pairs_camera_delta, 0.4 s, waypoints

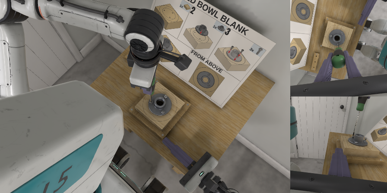R 74 157 779, -68 -60 43, 72 -67 20, 0. L 12 -35 664, 5 34 94, -27 91 -31, 31. Base. Camera 1641, -5 -34 -94

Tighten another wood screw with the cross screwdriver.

R: position x=+0 y=+0 z=+0 rotation rx=+0.3 ry=-0.2 rz=+0.2 | L: position x=+0 y=+2 z=-1 rotation rx=-2.3 ry=-16.1 rz=-44.9 grip=-31 | base forward=+0 left=+0 turn_left=+0.0
